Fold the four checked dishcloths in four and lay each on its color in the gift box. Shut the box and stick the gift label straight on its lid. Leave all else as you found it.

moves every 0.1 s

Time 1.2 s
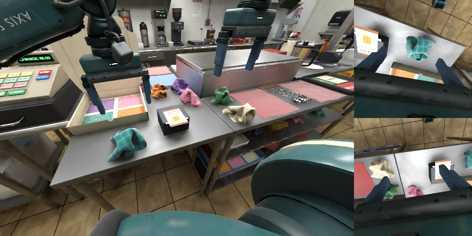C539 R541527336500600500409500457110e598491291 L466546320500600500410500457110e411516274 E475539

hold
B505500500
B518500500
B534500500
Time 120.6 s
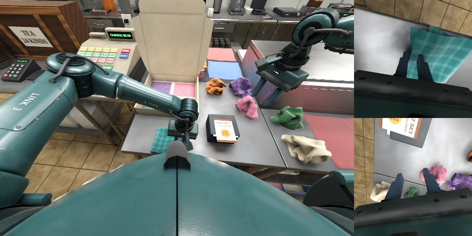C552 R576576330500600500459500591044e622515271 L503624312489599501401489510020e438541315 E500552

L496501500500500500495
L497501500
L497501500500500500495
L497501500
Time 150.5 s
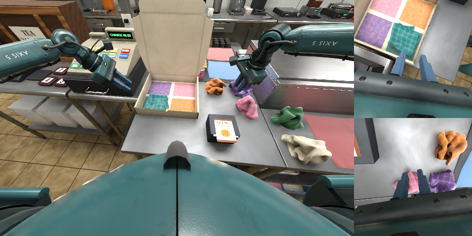C552 R569586360496598522481478596020e611515287 L449580356557580515512510401030e380533283 E500552

R498503510502502501500 L497494496496484495500
R497502510503502500500 L496494497496484495500
R497503511503502500500 L496494496495484494500
R498504511502502500500 L496494495496485493500
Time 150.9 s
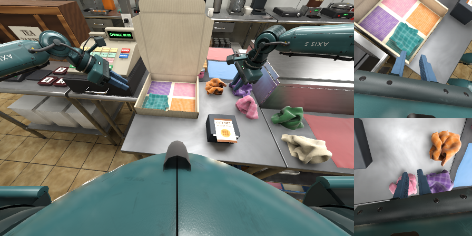C552 R568587365497597525484475595020e609516289 L447577354559577524536501407030e376532277 E500552

R499508512502502501500 L498496493499493490500
R499512513503502501500 L500497490502502487500
R501514513503502500500 L501498489504506485500
R502514513503502500500 L501498488504507484500
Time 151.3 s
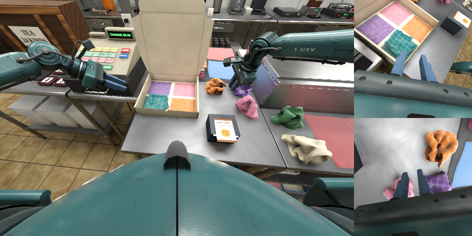C552 R567592370497596528487472595020e607519292 L447576350571565525536497407030e372536270 E500552

R501514514503503500500 L500499487504507483500
R500515514503503500500 L500499487504506484500
R500514514504502500500 L499498488504506484500
R500514514504502501500 L499497488504506484500
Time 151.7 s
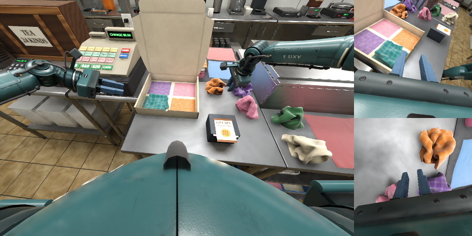C552 R568599376498594534490466594020e604523296 L447575344589541520525495403030e370541265 E500552

R501514513503502501500 L499498488504506484500
R501514514503502500500e491505508 L499498488505507484500
R501514514503502500500 L499497488505507484500
R500514514503503500500 L498497488504506483500
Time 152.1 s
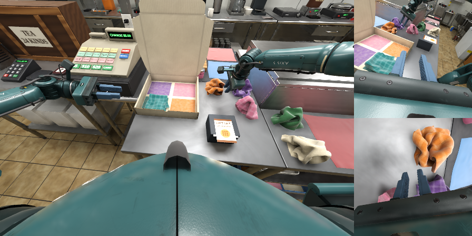C552 R568606382498593537494463593020e601526299 L446575339598518513514497401030e369545262 E500552

R501514513503503500500 L498498488504506484500
R501513513503502500500 L498497489504506485500
R500508508 L499498493502504490500
R500502503
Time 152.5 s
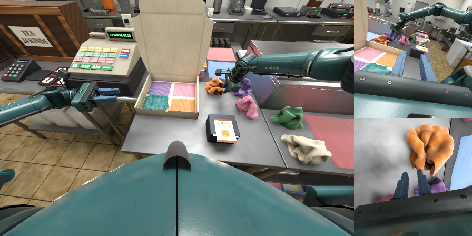C552 R568610387499592540496460591020e598530302 L445574335600499507507499400030e370549263 E500552

hold
hold
R501506500500500500496
R502511501
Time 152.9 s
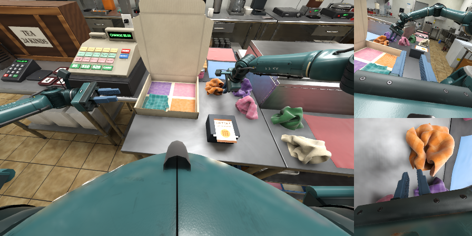C552 R569611387499591540496460591016e598531302 L446574335600499507507499400030e370549263 E500552

R502514501
R501512502
R500510502
R500508502
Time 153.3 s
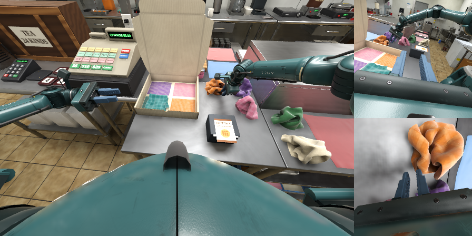C552 R569617388499592540496460591016e596534303 L446574335600499507507499400030e370549263 E500552

R501507503
R500507504
R499507503
R499506503
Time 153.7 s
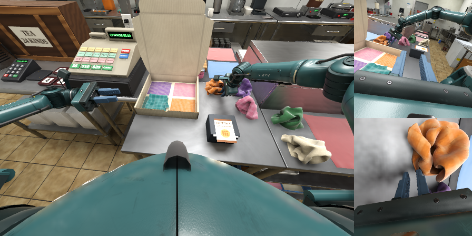C552 R569619389499592540496460591016e595537304 L446574335600499507507499400030e370549263 E500552

R500507503
R501507503
hold
R500501500
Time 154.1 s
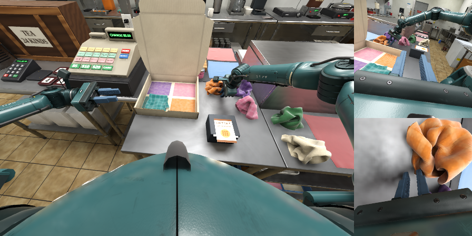C552 R569621390499591540496460591016e593539305 L446574335600499507507499400030e370549263 E500552

hold
hold
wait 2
R500501501500500500493
R501502503500500500484
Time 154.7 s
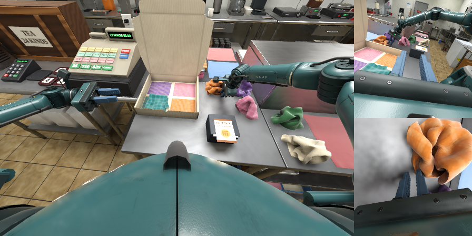C552 R569622390499591541496459591014e593539305 L446574335600499507507499400030e370549263 E500552

R500503503
R500503503
hold
hold
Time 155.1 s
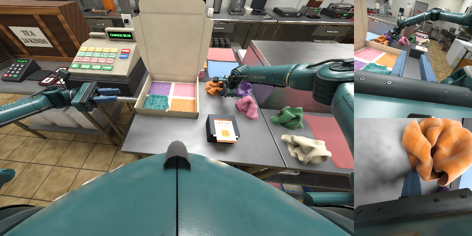C552 R569623391499591541496459591000e592540305 L446574335600499507507499400030e370549263 E500552

hold
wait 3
R500495497500500500524
R500489494
R500487493
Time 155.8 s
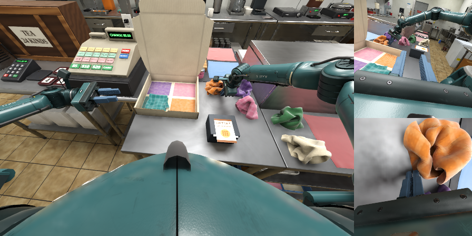C552 R569621390499591541496459591003e594538304 L446574335600499507507499400030e370549263 E500552

R500488494
R500489494
R500490494
R500494496
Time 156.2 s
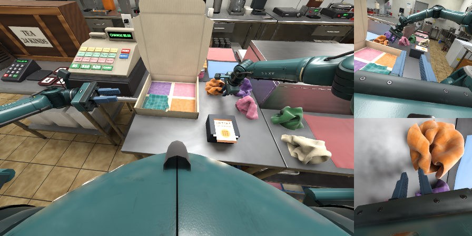C552 R569615387499591541496459591024e597534303 L446574335600499507507499400030e370549263 E500552

hold
R500500500
hold
hold
hold
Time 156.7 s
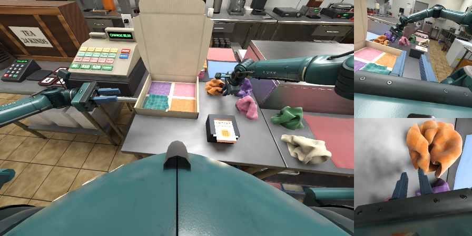C552 R569615387499591541496459591024e597533302 L446574335600499507507499400030e370549263 E500552

R492494500498499500514
R484487500496498500500
R480483501496498500500
R481486501496498500500
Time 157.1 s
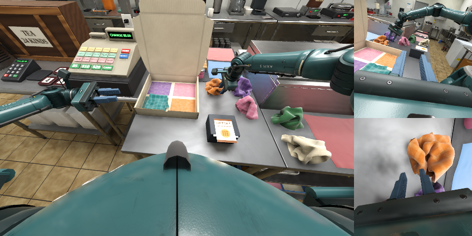C552 R563610387498593536494464593034e595532304 L446574335600499507507499400030e370549263 E500552

R482494503497498500500
R484503506498498500500
R483507507498498500500
R483507507498499500500
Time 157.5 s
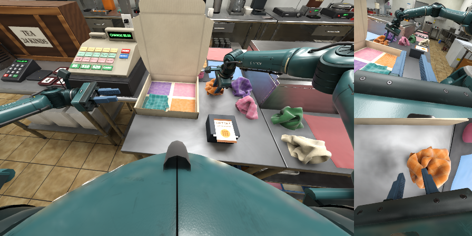C552 R555610390497595532491468594038e588533307 L446574335600499507507499400030e370549263 E500552

R483507506499499499500
R484508507499498500500
R490509506499499500500
R497511505
